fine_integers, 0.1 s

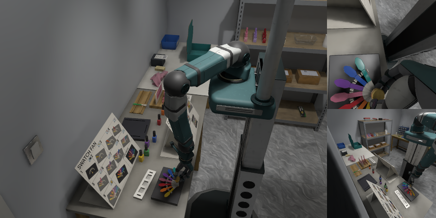R 265 234 83, 47 37 -80, -63 -49 -60, 19, tips 15 29 124, 23 63 125, 6 63 125. Base. Camera 105 1110 1193, 20 -77 -60, -97 -23 -3
26546,23430,8263,-22789,11116,-3721,1924,1545,2900,12354,2301,6310,12470,553,6339,12468,0,0,0

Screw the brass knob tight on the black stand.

26514,23473,8350,-21616,13668,-4579,470,1750,5074,11566,2146,5140,12083,535,5183,11969,2,0,0
